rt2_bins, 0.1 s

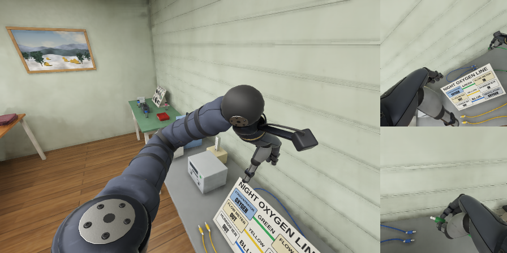R 705 -113 256, 33 48 -81, 83 -56 0, 0, tips 17 37 124, 16 60 125, 7 45 63, -10 43 56, -22 42 51. L 431 219 589, 0 0 -100, -100 0 0, 96, tips 15 12 123, 21 -106 124, 4 -106 125, -13 -107 122, -28 -104 102. Base. Head 55 28. Camera 103 76 880, 51 72 -47, 82 -57 0

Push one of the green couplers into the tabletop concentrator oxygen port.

0 127 120 143 132 125 125 255 128 128 128 128 128 128 128 128 128 128 128 128 128 128 128 128 128 128 128 128 128 0 128 128 128 128 128 128 128 128 128 128 128 128 128 128 128 128 128 128 128 128
